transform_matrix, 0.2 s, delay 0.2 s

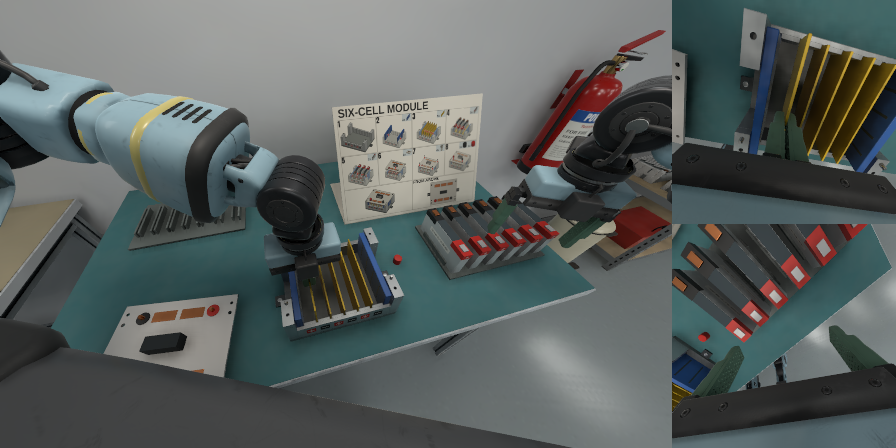R 501 -297 162, -1 0 -100, -12 -99 0, 110. L 384 96 92, 0 0 -100, 40 -92 0, 2. Base. Head 9 48. Camera 185 12 477, 66 11 -74, 16 -99 0
right matrix: 0.993 -0.119 -0.006 0.501 -0.119 -0.993 -0.004 -0.297 -0.005 0.004 -1.000 0.162; gripper: 0.110
left matrix: 0.916 0.401 -0.001 0.384 0.401 -0.916 0.000 0.096 -0.001 -0.001 -1.000 0.092; gripper: 0.002
base: 0.000 0.000 0.000
head: 0.158 0.832

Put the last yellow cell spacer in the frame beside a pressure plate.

right matrix: 0.993 -0.119 -0.006 0.501 -0.119 -0.993 -0.004 -0.296 -0.005 0.004 -1.000 0.162
left matrix: 0.916 0.402 -0.002 0.385 0.402 -0.916 0.000 0.096 -0.001 -0.001 -1.000 0.087; gripper: 0.000
